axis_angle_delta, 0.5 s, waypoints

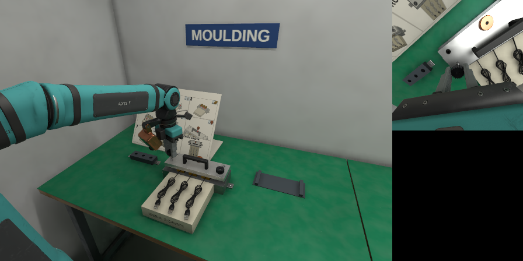R 454 -216 907, 0 -1 -100, -68 -73 1, 28. Base. Camera -230 -384 1382, 87 9 -48, 8 -100 -3

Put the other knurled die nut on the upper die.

position: 0.1 -0.1 -0.6; gripper: 0.0
base: 0.0 0.0 0.0
